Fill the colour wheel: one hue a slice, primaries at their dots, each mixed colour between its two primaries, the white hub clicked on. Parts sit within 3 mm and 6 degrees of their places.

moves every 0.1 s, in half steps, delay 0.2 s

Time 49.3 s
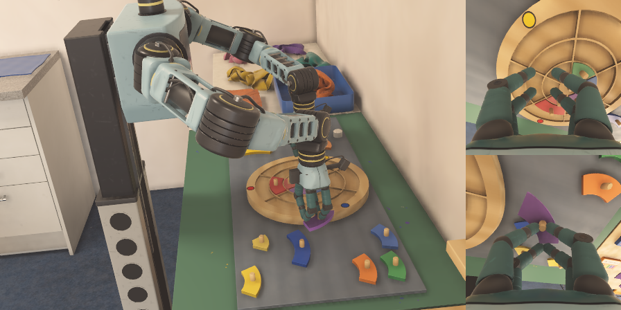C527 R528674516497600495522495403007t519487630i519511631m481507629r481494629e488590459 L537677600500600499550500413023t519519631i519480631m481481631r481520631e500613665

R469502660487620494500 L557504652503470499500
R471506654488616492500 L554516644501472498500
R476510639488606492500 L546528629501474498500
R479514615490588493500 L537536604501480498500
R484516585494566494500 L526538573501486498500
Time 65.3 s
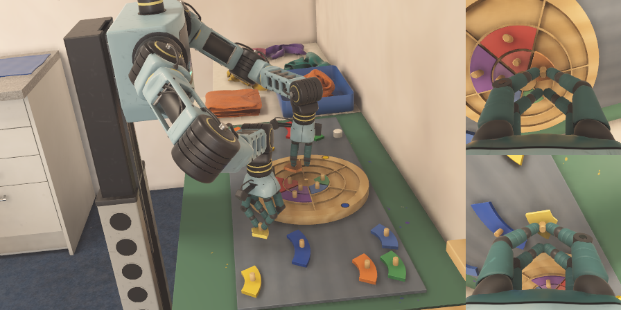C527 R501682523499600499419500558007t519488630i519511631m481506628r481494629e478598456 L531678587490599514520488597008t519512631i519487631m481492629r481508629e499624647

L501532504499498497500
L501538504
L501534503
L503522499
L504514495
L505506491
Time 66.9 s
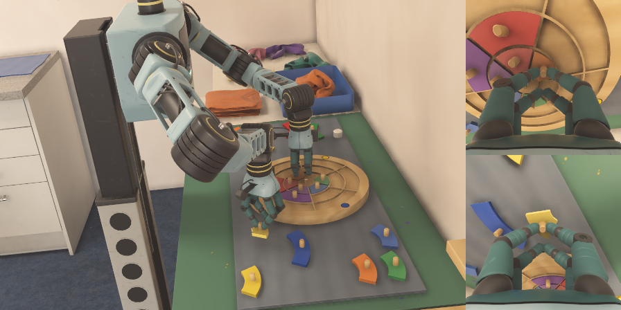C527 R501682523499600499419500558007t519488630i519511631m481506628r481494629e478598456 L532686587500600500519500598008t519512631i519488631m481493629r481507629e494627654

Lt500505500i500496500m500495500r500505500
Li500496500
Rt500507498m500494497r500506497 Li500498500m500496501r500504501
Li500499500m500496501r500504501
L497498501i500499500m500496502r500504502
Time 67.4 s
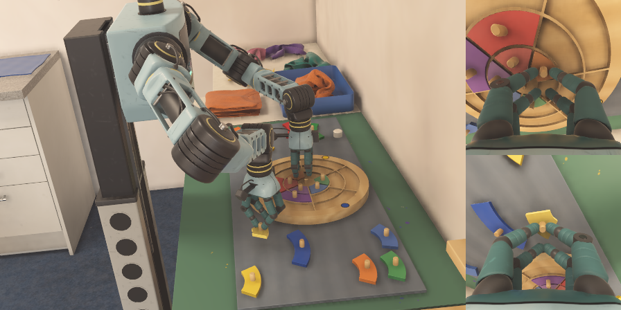C527 R501682523499600499419500558007t519488630i519511631m481506628r481494629e478598456 L532686587500600500519500598016t519517631i519484631m481488629r481511629e494627654

L497494501m500496501r500504501
Rt500506498i500489495m500495498r500505498 L497486501m500497501r500503501
Ri500490496 L497470501
Rm500496498r500504498 L499458502
Ri500491496 L499464502
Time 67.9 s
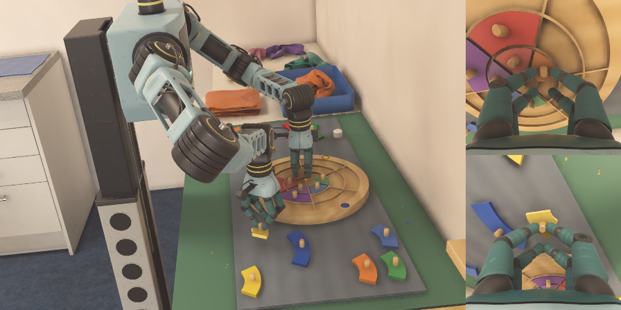C527 R501682523499600499419500558007t519487630i519510631m481506628r481494629e478598456 L532685587500600500519500598019t519518631i519483631m481483631r481516631e494627654

Rt500505498r500503498
Rm500497499r500503499
L497496501
Rt500506498m500496498r500504498
hold
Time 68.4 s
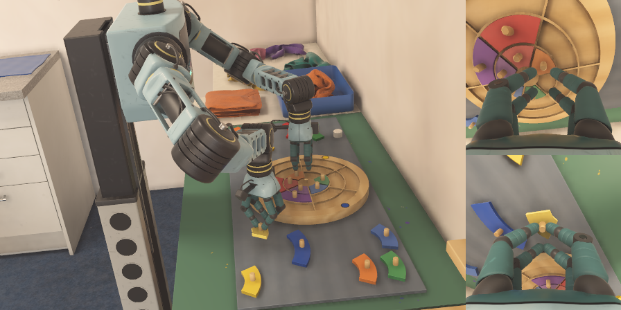C527 R501682523499600499419500558007t519487630i519511631m481506629r481493629e478598456 L532680587500600500519500598019t519518631i519483631m481483631r481517631e495626654

R503490509500496500500 L500496515t500502500i500498500m500498500r500502500
R512478523502492501500 L502492540500498500500
R522464544503482499500 L505488573r500502500
R531458568505474497500i500490496r500505498 L505490604499496502500
R540460588505464497500e574516546 L506494628
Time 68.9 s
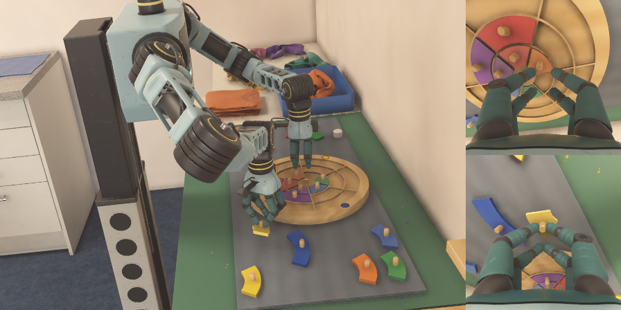C527 R502680525499600500417500556007t519487630i519511631m481506628r481493629e479598456 L532679590500600500518500598022t519519631i519481631m481481631r481519631e494626656

R546470600508456496500e585520564 L507498645501496503500
R552480610508452496500 L508500655502496501500
R557488614508450494500 L511498660502496501500
R558492616508450494500 L512496663502496501500
R559492619509448492500 L512496663502494501500
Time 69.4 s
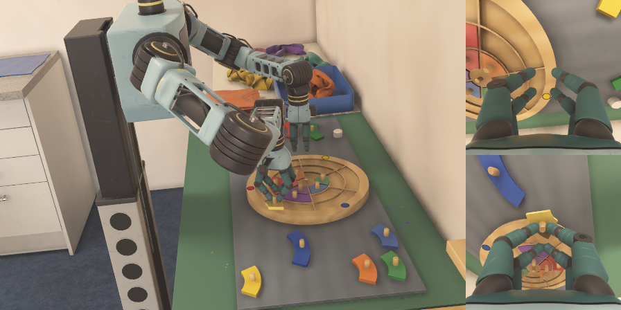C527 R512674543501600504405499531007t519487630i519511631m481506628r481494629e493602466 L534678617499600500516500599023t519520631i519481631m481481631r481519631e486621674

R559496619509448492500 L511496660
R561498620509448492500 L510496658502494501500
R561502620507448490500 L510498658
R561504620507448490500 L510502658502496501500
R557508612507452490500e537500604 L508512649502496501500
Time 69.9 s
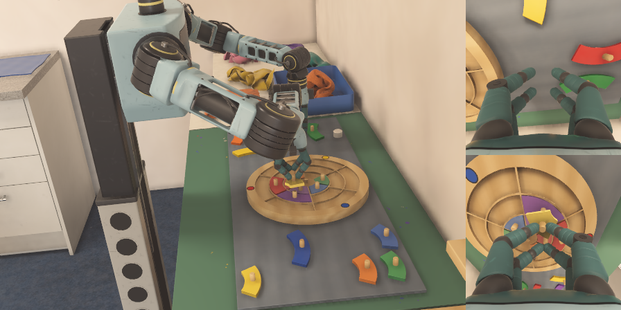C527 R524673568502600509400502495007t519487630i519511631m481506628r481494629e508606486 L537678650499600500513500599023t519520631i519481631m481481631r481519631e474611690

R552510602507456490500 L508524630501496498500
R542514580507464490500 L506532602
R530516558507474492500 L503536570
R519514533504482493500 L501528542503498499500
R510508516 L498516520
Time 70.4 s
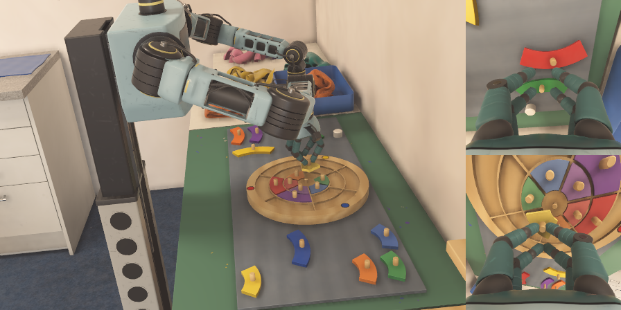C527 R535676589504599514407508465007t519487630i519511631m481506628r481494629e515606506 L539682677499600499510501599023t519520631i519481631m481481631r481519631e468605696

hold
hold
L498500499
hold
hold
hold
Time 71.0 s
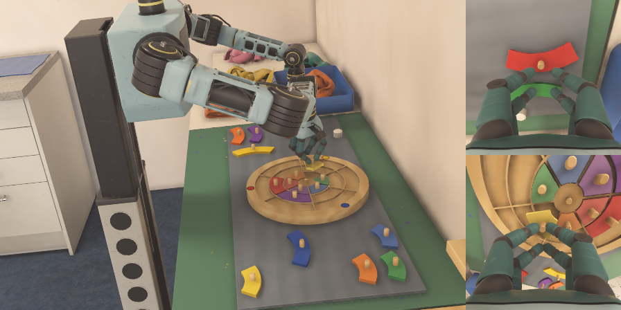C527 R537677593505599515409511459007t519487630i519511631m481506628r481494629e515607511 L539685681499600500510500600023t519520631i519481631m481481631r481519631e467605696

R499500496 L499496496
R498500493 L498496493
hold
hold
L499498497
hold
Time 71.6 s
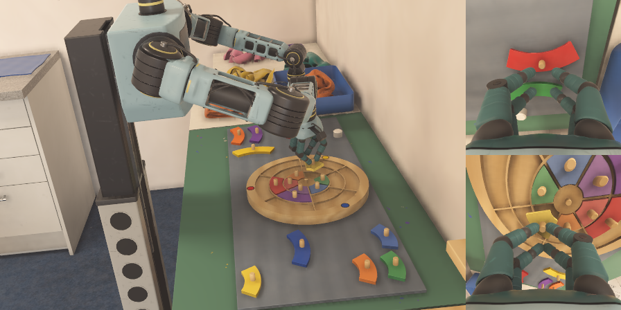C527 R537677592505599516409511460007t519487630i519511631m481506628r481494629e515607510 L539685681499600500509500600023t519520631i519481631m481481631r481519631e467605696

hold
R498514499 L495512494
R497528501 L494524492
R498534499 L494530492
R497530497 L495528494
R495520494 L495520496
R494512492 L496512499t500495500i500505500m500504500r500496500
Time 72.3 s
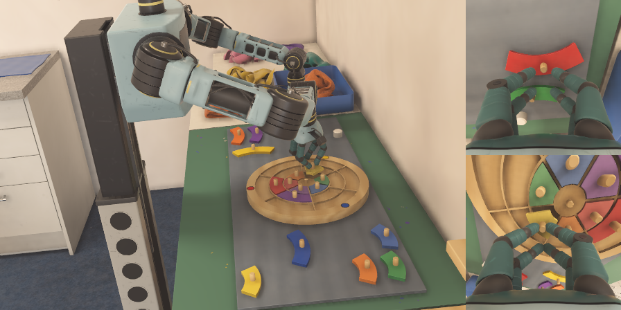C527 R537681592505599515409511459007t519487630i519511631m481506628r481494629e515608511 L538689680499600500509500600023t519520631i519481631m481481631r481519631e468607695

R491506489
R492504487497498501500 Lt500495500m500504500r500496500
R497504491490500505500 Lt500496500i500505500m500504500r500496500
R501502498482500509500 L496498499t500498499i500503499m500503499r500497499
R501504504475500513500 L496496499t500492497i500513495m500513495r500487495
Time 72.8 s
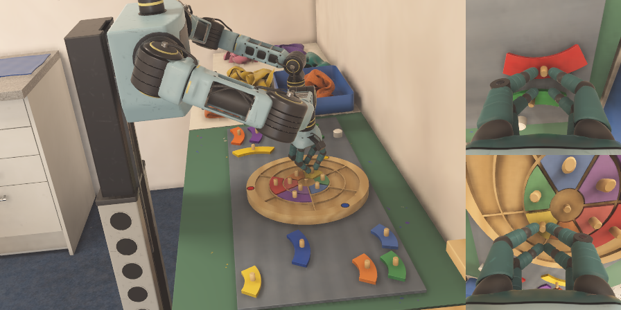C527 R536684591505599515409511459007t519487630i519511631m481506628r481494629e514610510 L538691680499600500509500600013t519515631i519485631m481485631r481516631e468608695

R502506507475500513500 L496494499t500498499i500504499m500503499r500497499
R500504506 L498486499t500493498i500510496m500509497r500491497
R499504502495500503500t500505498i500493497m500497499r500503499 L498478499t500488495i500517492m500512494r500488494
Rt500502499i500498499m500499499r500501499 L499466497t500487494i500519490m500514493r500486493
Rt500499500i500501500m500501500r500499500 L497456497t500488496i500518492m500511495r500489495
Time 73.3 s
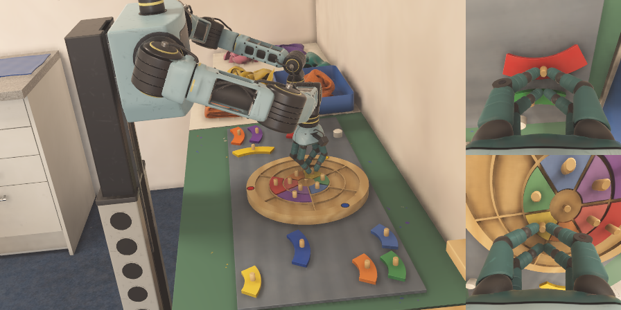C527 R536685592497600501409498458007t519487630i519510631m481506628r481494629e515609520 L538690680499600500509500600008t519512630i519488630m481493628r481507628e468608695

R496494499t500497500i500503500m500503500r500497500 L497456497t500490496i500516493m500509496r500491496
R496486499t500496500i500504500m500504500r500496500 L499462497t500491496m500508496r500492496
R498468499i500503500r500497500 L499476497t500492497i500514494m500507497r500493497
R499456497 Lt500493497i500512495m500505498r500495498
R499462497t500500501i500503500m500504501r500495501 Lm500504498r500496498
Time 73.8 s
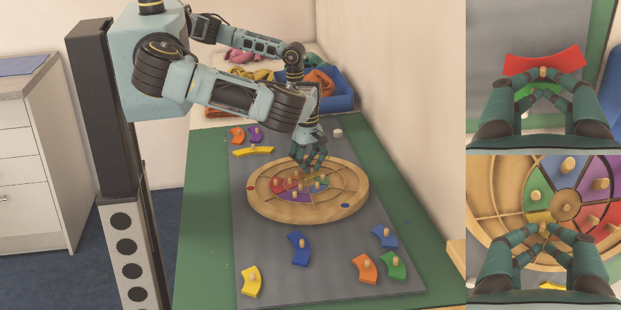C527 R536684592498600501409498458014t519484631i519514631m481510629r481491629e515609520 L538683680500600501509500600007t519511630i519488630m481494628r481506628e466604697

R499478497m500505502r500494502 Lt500494498i500511496r500496499
Rm500505502 Li500510496m500503499r500497499
Rm500504502r500496502
Rm500503501 Lt500495498m500502499r500497499
Li500509497m500502499r500498499
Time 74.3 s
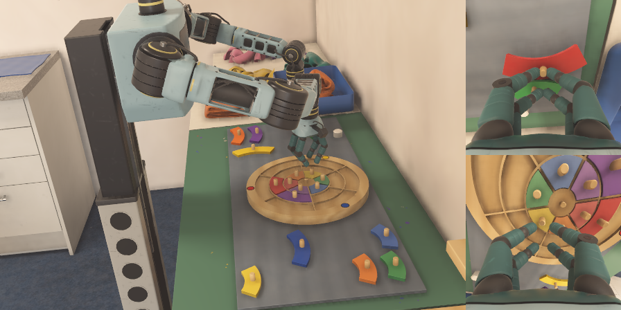C527 R536679592498600502409499458018t519483631i519517631m481515630r481485630e516606519 L538682680499600500509500600007t519511630i519488630m481494628r481507629e466604697

R500496487500504500500t500497500i500503500m500503500r500497500 L495490488500508500500t500496498i500508497m500501499r500499499
R506494468500510500500m500503500 L491476470499522502500
R512490441500518500500i500502500 L482464442499544502500
R518490416498526499500 L473458412501566504500t500494498i500510496m500503499r500497499
R523492394498532499500 L464462386499588504500t500492498i500513495m500506498r500494498
R527494379498536499500 L453472368499602504500t500492497i500514494m500507497r500493497
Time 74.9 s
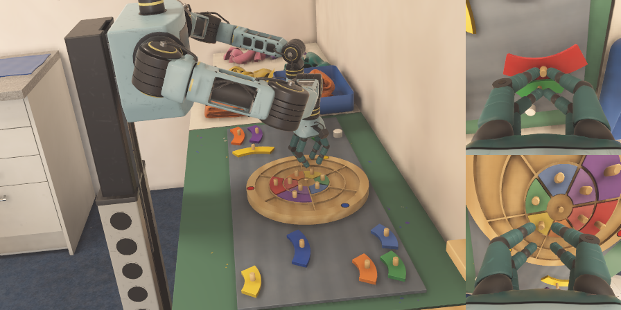C527 R537678588498600502407498462023t519480631i519519631m481519631r481481631e516606515 L537679676499600500520500598008t519512630i519488631m481493628r481507628e466603697

R528496368497538501500 L448482358496612505500
R526498363497540501500 L445490355496618505500t500493497i500511495m500504498r500496498
R524498361497540501500 L443494352494620506500t500494498i500509496m500502499r500498499
R525498359498540499500 L437496351494622506500t500495499i500509497e548536460
R527498360498540499500 L433496351494622506500i500508497m500501500r500499500
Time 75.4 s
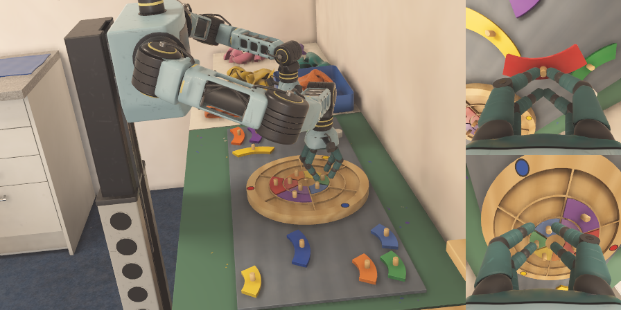C527 R543677564498600501401498486023t519480631i519519631m481520631r481481631e513604495 L529674651497600501578502562007t519511630i519488631m481494628r481506628e469606695

R526498362498540499500 L431494353492622506500t500495498
R528498364498540499500 L431496357490622505500t500496498i500507497m500501500r500500501
R528500364498540499500 L433498364490622505500t500497498i500505498m500499500r500501500
R526502363498540499500 L436498369490620505500t500498499i500504499m500498501r500502501
R524504363498540499500 L437500372488620505500
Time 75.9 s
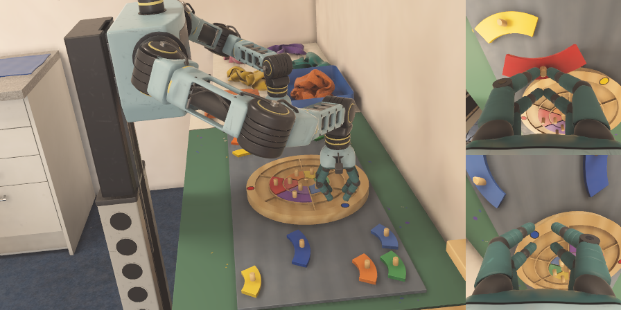C527 R549677536499600501401499515023t519480631i519519631m481520631r481481631e504601477 L516673621494600501598507481008t519512631i519488631m481493629r481507629e480614686

R523506365498540499500 L441500375488620505500t500496498i500507497m500501499r500499499
R523512365496540499500 L444502378486622506500t500495499i500509497m500503499r500497499
R523520377496536499500 L450504386486616504500
R523530394496532499500 L456508398486604504500t500494498i500510496m500503498r500496498
R517534417498526499500 L465512418488586505500i500508497m500502499r500498499
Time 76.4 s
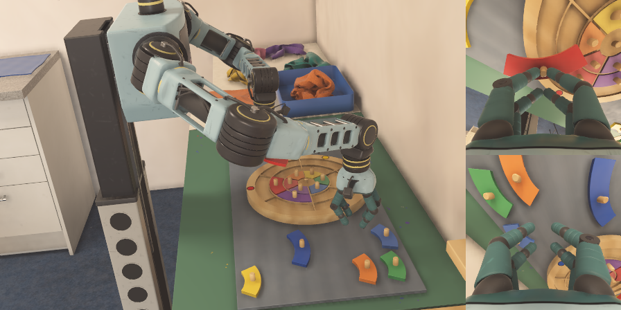C527 R555678508499600501409499542023t519480631i519519631m481520631r481481631e495598466 L504674594491600501549505413008t519512630i519488631m481492629r481508629e492620668

R511532443498518499500e499504502 L472514441491564503500t500496498i500506498m500501500r500500499
R504524466499510497500e505504504 L482512463493542502500t500497499i500505498m500499501r500501501
R501514484499506497500 L489506482r500501501
Li500506498
L496500499498502499500
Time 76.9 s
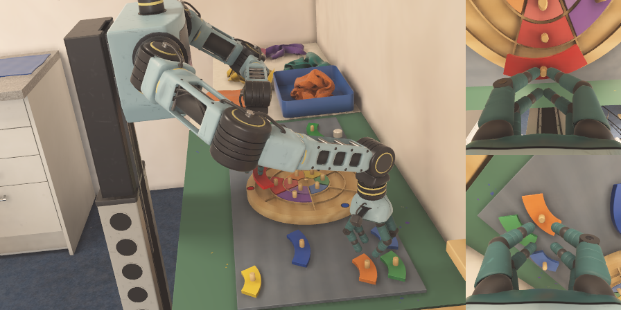C527 R559684492499600500418499557023t519480631i519519631m481520631r481481631e493599465 L497676577488599500493499400008t519512631i519488631m481493629r481508629e499622654

Li500505498m500499500
Lt500497499r500501500
Li500504498m500498500
Lt500498499r500502500
R497498503 L499498504r500501500
R498496506 L498500506t500496499i500507498m500502500r500498500
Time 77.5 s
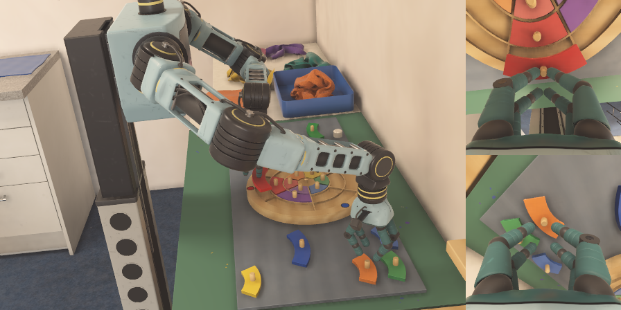C527 R559685491500600500419500558023t519480631i519519631m481520631r481481631e493599465 L496677576488599500489498401008t519512631i519488631m481491629r481509630e499622653

L498500506t500494498i500509497m500505499r500495498
Lt500493498i500510496m500506498r500494498
R497498503 Lt500494498i500509497m500503499r500497499
Lt500496499i500507498m500500499r500499500
Lt500497499i500505498m500498500r500502500
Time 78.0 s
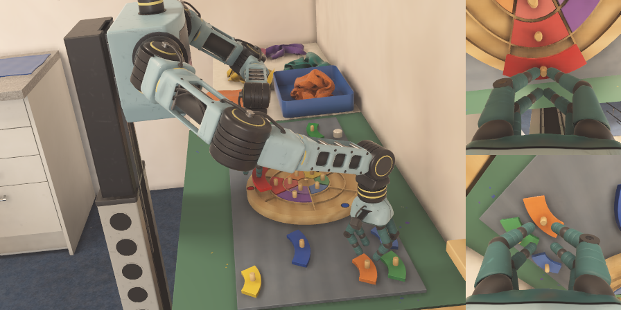C527 R559685491500600500419500558023t519480631i519519631m481520631r481481631e493599465 L496677577488599499489498401007t519512631i519488631m481493629r481507629e499622654

Lt500498499i500504499m500497501r500503501
R497508501 L497512503498502499500t500498499i500503499m500497501r500503501
R497520501 L496526505r500503501
R497528501 L496532505498502499500i500504498m500499500r500501500
R497528501 L499530504t500497499i500505498m500501500r500499500
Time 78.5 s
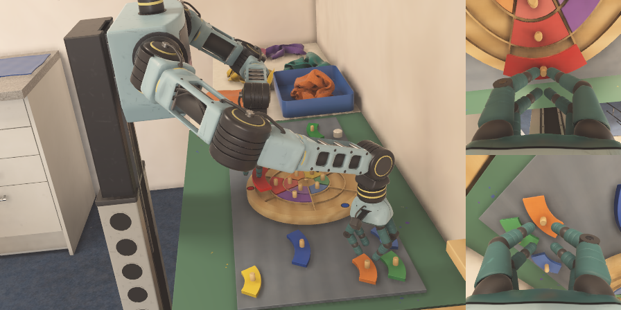C527 R559685491500600500419500558023t519480631i519519631m481520631r481481631e493599465 L496677577488599499489498401009t519512631i519488631m481491629r481509630e499622654

R497520501 L501520503t500496499i500507498m500502500r500497499
Rt500505500i500497500m500497500r500504500 L506514502i500507497m500503499
R497504501t500506500i500495500m500495500r500505500 L508508502
R497502501t500506500r500505500 L510504503i500505498m500501500r500500499
Rt500505500i500495500m500495500r500505500 L506502502499500489500t500497499i500504499m500498501r500502501
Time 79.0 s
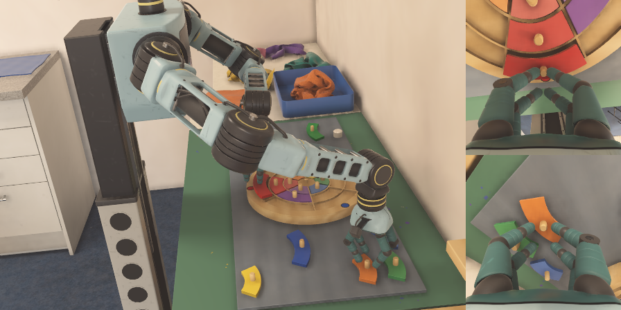C527 R558690491500600500419500558022t519481632i519519631m481519631r481481631e494601467 L497682577488599499488497401008t519512631i519488631m481491629r481508629e497623654

Rt500503499i500498499m500498499r500502499 L499504502500500479500t500498499i500503499
R497496503t500507497i500491497m500491497r500509497 L491508501500500473500m500497501r500503501
Rt500508497i500489496m500489496r500511496 L487510500501500471500i500503499
R497490501t500508497i500488496m500489496r500511496 L489510501
R497482501i500488495r500508497 L491506501m500501500r500499500
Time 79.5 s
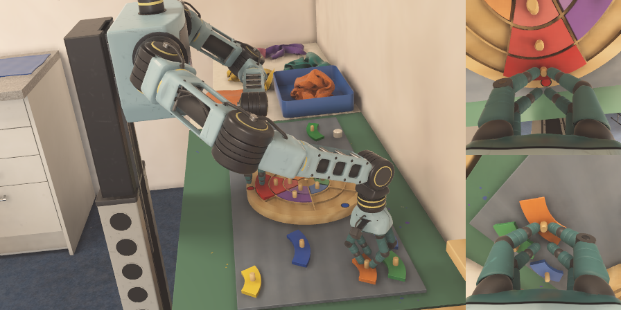C527 R558691491500600500419500558009t519488631i519514631m481513630r481488630e494601467 L498684577496600499488499401009t519512631i519488631m481491630r481510630e497623654

R497470501t500506497i500490496m500496498r500504498 L494504500501500498500t500499500i500501500m500501500r500499500
R497458501t500505498i500492497m500498499r500502499 Lt500501500i500499500m500499500r500501500
R497456501t500504499i500493498m500499500r500501500 L497496501t500503500i500497500m500497500r500503500
R497458501r500501500 L497488501t500505500i500496500m500495500r500505500
R497470503r500501500 L499472504
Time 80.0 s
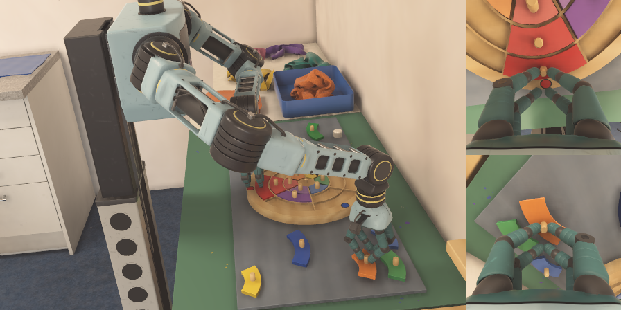C527 R558687491500600500419500558007t519489630i519513630m481507628r481494628e493600465 L497685577505600500488500401010t519513631i519487631m481490630r481510630e497624654

Rt500503499i500494498m500501500r500499500 L498458506i500497500m500496501r500504501
Rt500502499i500496498m500502500r500498500 L500462506m500497501
Ri500497499m500503501r500497501 L499476504m500497501r500502501
Rt500502499
Rt500503499i500495498m500500501r500500501 Lr500501500
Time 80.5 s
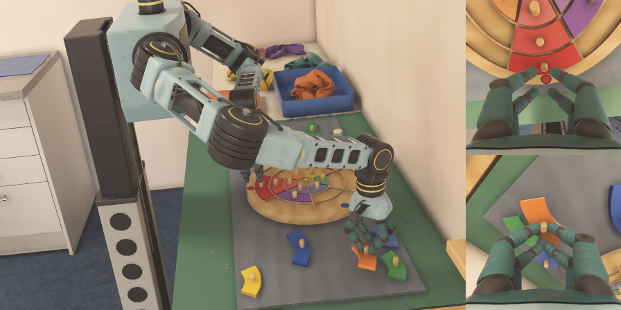C527 R558682491500600499419500558008t519489631i519513631m481508629r481492629e492597464 L497680578505600499488500401019t519518631i519483631m481485631r481516631e498622654

Ri500494497m500498499r500502499 Lr500501500
Rt500504499i500493498r500503499
R495492509500496500500i500494498m500498499r500502499 L497498510498498499500t500502500i500498500m500497500r500503500
R487478527500486500500 L497496530498490499500
R477464554502472501500i500495498m500500501r500499500 L499494558498480499500m500498500
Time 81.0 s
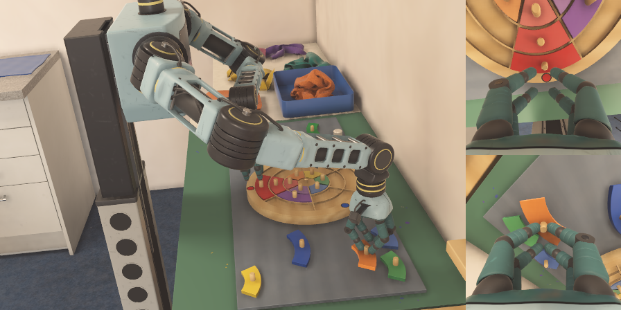C527 R558682491500600500419500558008t519488631i519513630m481508629r481492629e492597464 L497679578504600500488500401019t519518631i519482631m481483631r481517631e498622654

R465458585502454501500t500503499i500496499m500501501 L500492588499468502500
R454460614503440503500t500502499i500497499m500502501r500498501 L501492611499460502500
R447468636503428503500r500498501 L500496628499454502500
R442476652506420502500t500501500i500498499m500503501r500498501e537504530 L501498639500450500500
R438486659506416502500e546508541 L499498644500448500500
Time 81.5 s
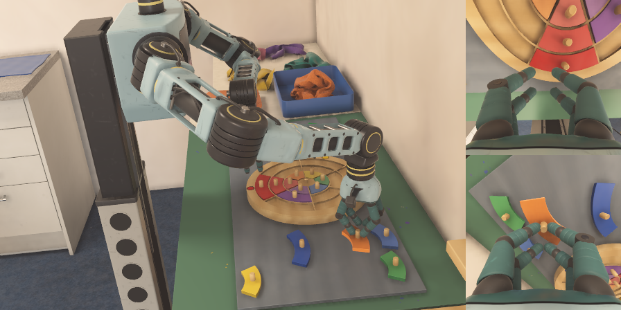C527 R554676503500600500408500539008t519489631i519513631m481509630r481492629e492596463 L497678589504600499503499400023t519520631i519480631m481481631r481520631e494620667

R436492660508414500500i500497499m500501500 L500498647501448503500
R434496659508412500500t500502499 L502496647501448503500
R434500658508410500500i500498499m500501500r500499500 L504496648501448503500
R437500656509410499500 L504496648499448502500
R437502656509410499500i500497499 L504498650499448502500
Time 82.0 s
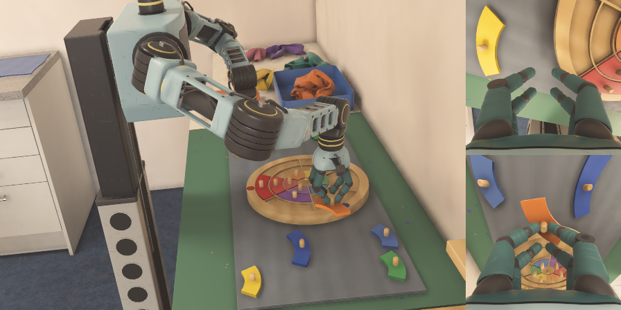C527 R541673535498600503402498481009t519488631i519513631m481511630r481490630e500598471 L498677618503600499538498407023t519520631i519480631m481481631r481520631e476608691

R437502654509408497500t500503499i500495498m500498499r500502499 L504500650502450501500
R437502654509408497500t500504499i500493498m500496499r500504499 L502502649502450501500
R435504654512406495500i500492498 L502506647502448501500
R439506651512410495500i500493498m500497499r500503499e535512624 L503512639499450502500
R445510638512418495500t500503499i500495498m500499500r500501500 L504524623499456502500
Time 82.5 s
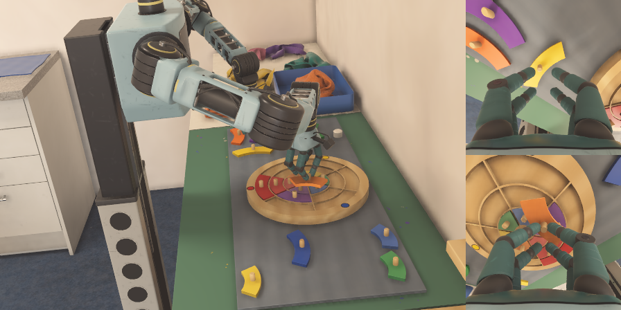C527 R529673566496600506433502426008t519489631i519513631m481510630r481491630e511603490 L499677649502600500568499427023t519520631i519480632m481481631r481520631e455589703

R454514615510430495500i500496499m500501501r500498501 L503532597502466501500
R467514586509448497500t500502499i500497499m500502501 L502534568502476501500
R478514556507464498500i500498499m500503501r500497501 L501528542502484501500
R489508530t500501500
R492504512503492499500i500498499r500498500
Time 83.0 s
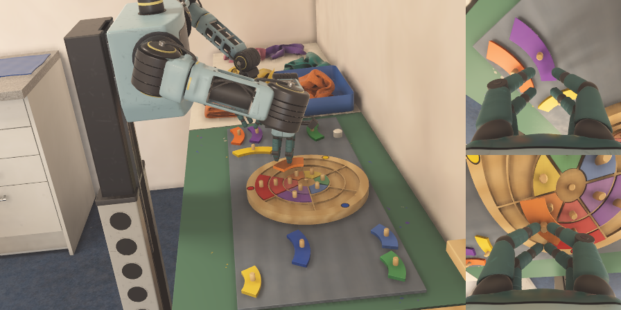C527 R518676593494599509482508402008t519489631i519513631m481509630r481492630e516606513 L499682673501600500586499449023t519520631i519480632m481481631r481520631e446581704

Rm500502500r500498500 L498502499
hold
Ri500499499
hold
Ri500498499
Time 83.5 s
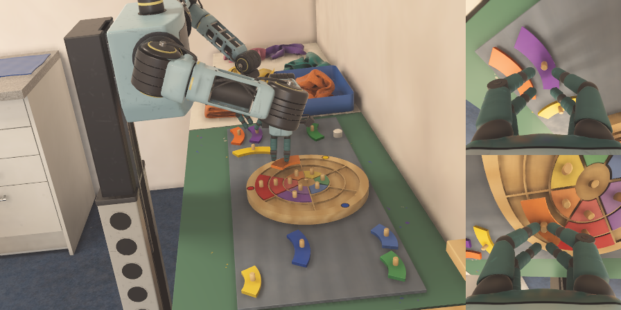C527 R517677597493599511490510401009t519488632i519513631m481512630r481489630e516606517 L500685675500600500588500453023t519520631i519480632m481481631r481520631e447582704

R499500496t500502499i500496499m500499500r500501500
R500500494m500498500r500502500 L497498495
R500500494t500503499
Ri500496499 L499498496
Rt500502499
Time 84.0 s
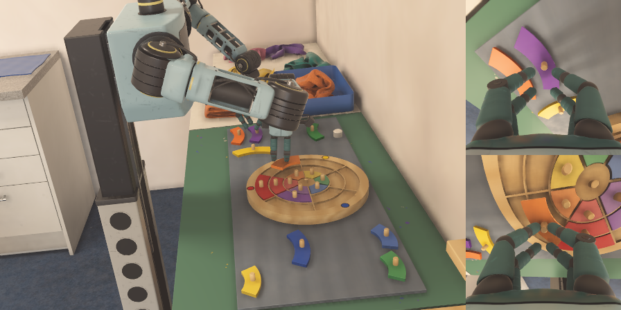C527 R517677597493599511490510401009t519489631i519513631m481512630r481489630e516606516 L500685675500600501588500453023t519520631i519480632m481481631r481520631e447582704

Ri500497499r500499500 L499498497
Rm500501500
Rt500501499i500498499m500502500
R498508499t500501500i500498500 L499506497
R498522499503498499500i500497499m500501500 L501520498
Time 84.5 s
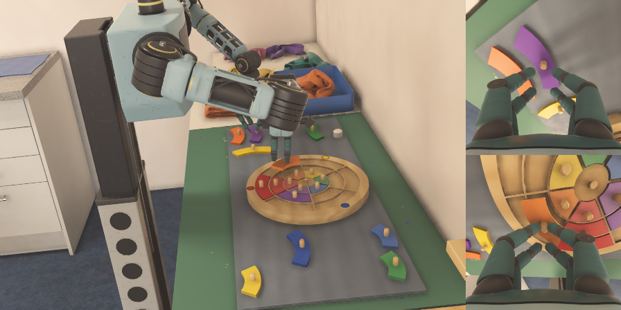C527 R517677597493599511490510401009t519489631i519514631m481510630r481490630e516606516 L500685675500600500588500453023t519520631i519480632m481481631r481520631e447582704

R497532501t500504499i500494498m500496499r500503499 L501530498
R497532501i500493498r500504499 L500530500
R501524498i500494498r500503499 L499524497
R502516494t500503499i500496499m500499500r500501500 L498514499501500498500t500498500i500502500m500501500r500499500
R503508490t500502499i500497499m500502500r500498500 L496508499t500494500i500506500m500505500r500495500
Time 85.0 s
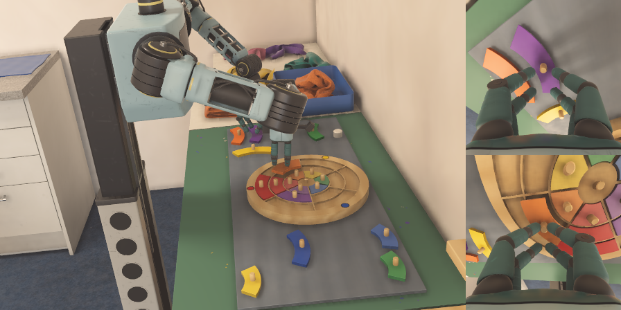C527 R517681597494599511491511401008t519489631i519513631m481510630r481491630e515608517 L500689675500600500588500453023t519520631i519480632m481481631r481520631e449584704

R504504489501500498500r500498501
R502502492495500494500i500498499m500503501r500497501 Lt500494500i500506500m500505500r500495500
R499502497487500490500 Lt500498500i500502500m500502500
R495504503479500485500t500501500 L499498497t500494498i500508497m500508498r500493498
R492506506476500484500i500497499 Lt500492496i500513494m500512495r500488495
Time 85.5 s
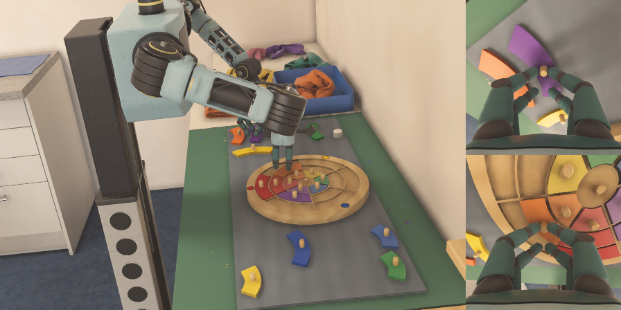C527 R518684596495599511491511401009t519489631i519513631m481510630r481491630e515609516 L500691675501600501588500453012t519514631i519486632m481485631r481515631e449585704

R494506506481500488500t500502500i500496499r500501500 L499492497t500493497i500512495m500510496r500490496
R494506505t500502499i500497499 L499484497r500494498
R496502501499500497500t500501500i500499500r500501500 L499472497i500510496
Rt500499500i500501500r500499500 L499460497m500503499
R497496497502500501500t500497500i500503500m500503500r500497500 L499456497i500510497r500498499
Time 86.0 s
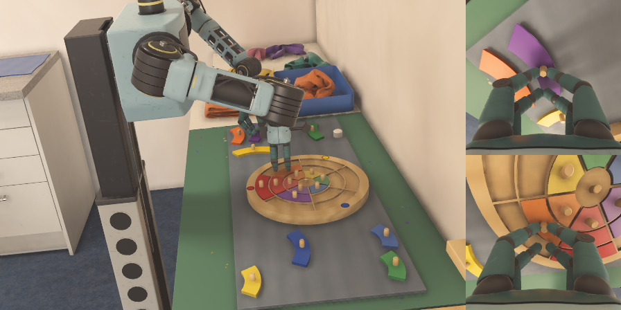C527 R517685597503600498492498400009t519488632i519513631m481511630r481490630e515608524 L500690675501600500588499453007t519511630i519488631m481494628r481507628e449585704

R497490497t500495500i500505500m500505500r500494500 L497460497
R499476497t500495500 L496470499
R499460497i500502500r500496500 Li500509496m500502499
R501460498m500502501r500497501 L498492499t500495499i500508497m500501500r500499500
R499472497 Lt500496499
